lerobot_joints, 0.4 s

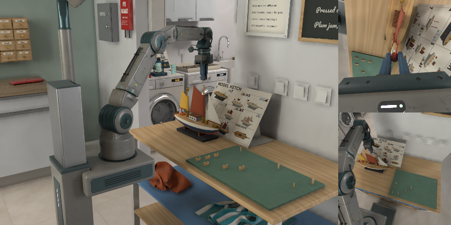R joints -18 34 -8 59 2 87 -97, 635 139 335, 0 -3 -100, 95 33 -1, 15. Torso joints 553. Camera -511 -1269 671, 53 80 -28, 84 -55 0
{"j1.pos": -18.4, "j2.pos": 33.8, "j3.pos": -7.7, "j4.pos": 59.5, "j5.pos": 2.5, "j6.pos": 87.4, "j7.pos": -97.1, "grip.pos": 13, "t1.pos": 553.4}

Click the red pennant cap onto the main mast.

{"j1.pos": -18.3, "j2.pos": 33.9, "j3.pos": -7.6, "j4.pos": 60.8, "j5.pos": 2.4, "j6.pos": 86.0, "j7.pos": -97.2, "grip.pos": 0, "t1.pos": 553.4}
